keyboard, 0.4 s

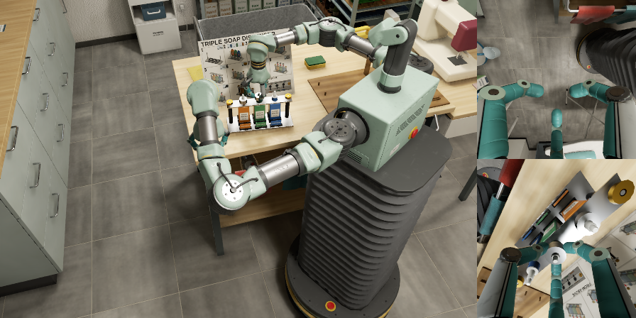R 38 1082 1348, 0 100 1, -36 -1 93, 26, tips 0 -22 146, 18 9 146, -18 10 145. L -123 916 861, 0 100 0, 73 0 68, 44, tips 0 30 132, 26 -15 133, -26 -15 133. Base. Camera 1231, -3 74 67, 100 4 0

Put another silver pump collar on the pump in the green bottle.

R> d1 f1 e25 x15 L> x1
